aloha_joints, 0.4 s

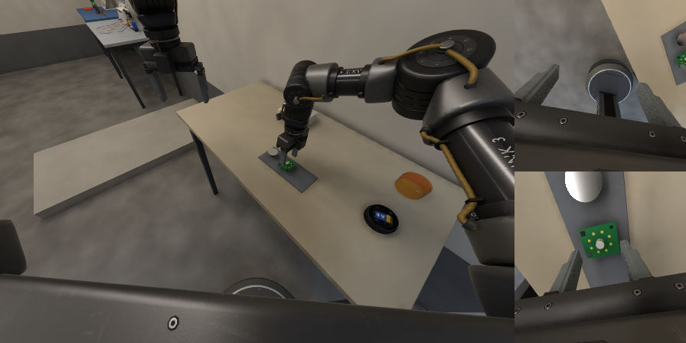R joints 105 4 -117 76 -68 20 116, 587 -82 61, 0 0 -100, 72 -69 0, 55. L joints 132 19 -122 79 -84 41 140, 571 240 297, 0 0 -100, 0 -100 0, 110. Torso joints 705. Camera 126 6 536, 63 4 -78, 7 -100 0
[2.300, 0.334, -2.131, 1.371, -1.461, 0.719, 2.450, 1.00, 1.826, 0.076, -2.042, 1.330, -1.191, 0.355, 2.028, 0.50, 0.705]

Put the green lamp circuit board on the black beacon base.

[2.300, 0.335, -2.130, 1.372, -1.461, 0.719, 2.450, 1.00, 1.771, 0.072, -2.052, 1.317, -1.166, 0.309, 2.027, 0.73, 0.705]
